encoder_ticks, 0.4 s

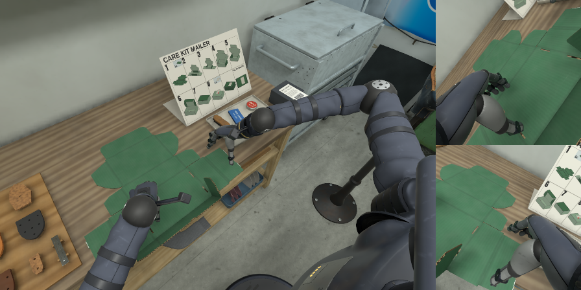R joints 95 58 -108 113 60 -47 73, 545 -193 918, -5 28 -96, 100 1 -5, 95, tips 15 -9 124, 21 98 126, 4 103 125, -13 103 122, -27 100 105. L joints 57 37 -64 109 44 -72 39, 544 84 892, 0 0 -100, -90 44 0, 74, tips 15 -4 125, 21 -92 126, 4 -93 125, -12 -93 122, -27 -91 109. Torso joints 670. Base. Camera 205 178 1578, 44 -46 -78, -69 -72 4
3128,2712,819,3335,2733,1516,2878,95,15,-9,124,21,98,126,4,103,125,-13,103,122,-27,100,105,2702,2470,1315,3290,2554,1226,2488,74,15,-4,125,21,-92,126,4,-93,125,-12,-93,122,-27,-91,109,670,0,0,2048

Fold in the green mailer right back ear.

3074,2757,834,3277,2815,1686,2822,96,15,-11,124,21,103,125,4,104,125,-13,104,122,-28,103,103,2658,2450,1272,3246,2498,1309,2477,73,15,-3,124,21,-91,126,4,-91,125,-13,-92,122,-28,-93,108,670,0,0,2048
